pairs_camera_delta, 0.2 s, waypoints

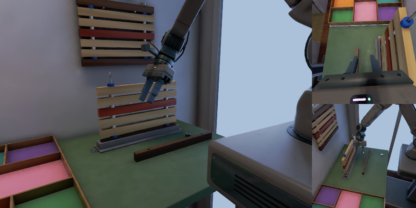R -31 -19 698, -41 90 -15, -62 -16 77, 38. Base. Camera 315, -1 -98 -21

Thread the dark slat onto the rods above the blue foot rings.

position x=+21 y=+48 z=-1 rotation rx=+1.7 ry=+2.5 rz=-2.0 | base forward=+0 left=+0 turn_left=+0.0
